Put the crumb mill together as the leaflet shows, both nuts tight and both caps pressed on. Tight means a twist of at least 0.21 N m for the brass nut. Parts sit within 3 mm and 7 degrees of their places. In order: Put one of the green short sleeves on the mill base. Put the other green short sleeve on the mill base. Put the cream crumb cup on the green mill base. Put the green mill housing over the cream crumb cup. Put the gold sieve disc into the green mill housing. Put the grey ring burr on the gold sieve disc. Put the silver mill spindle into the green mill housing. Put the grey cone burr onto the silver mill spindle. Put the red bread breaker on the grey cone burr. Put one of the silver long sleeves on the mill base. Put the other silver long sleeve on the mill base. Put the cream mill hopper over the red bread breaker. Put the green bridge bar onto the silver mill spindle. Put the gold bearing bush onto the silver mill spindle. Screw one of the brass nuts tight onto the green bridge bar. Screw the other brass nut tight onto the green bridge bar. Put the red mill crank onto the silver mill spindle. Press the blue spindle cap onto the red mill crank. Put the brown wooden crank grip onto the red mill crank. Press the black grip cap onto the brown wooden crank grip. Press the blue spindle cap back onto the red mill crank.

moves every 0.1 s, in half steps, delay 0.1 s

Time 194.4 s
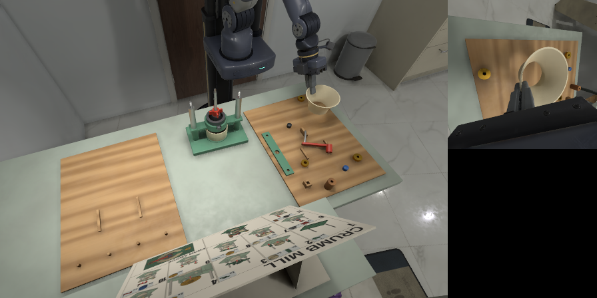C555 R584661424527589463551454427002e533550495

R442438482500510500500
R442436479500512500500
R441436477498512501500
R441438477498512501500
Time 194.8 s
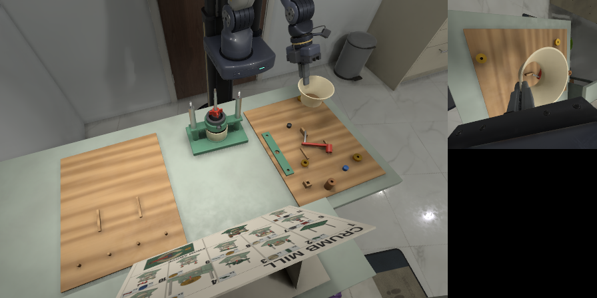C555 R573647420524589461545454423002e525547504

R440440480500512500500
R440440480500512500500
R439436479500512500500
R439436479500512500500
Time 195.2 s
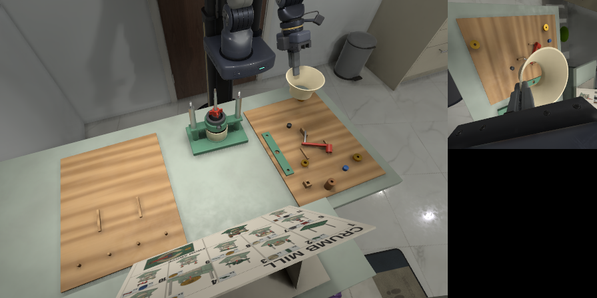C555 R560633415520589459538454420002e520546511

R439438479498512501500
R438442480498512501500
R435450483500512500500
R430462484500512500500
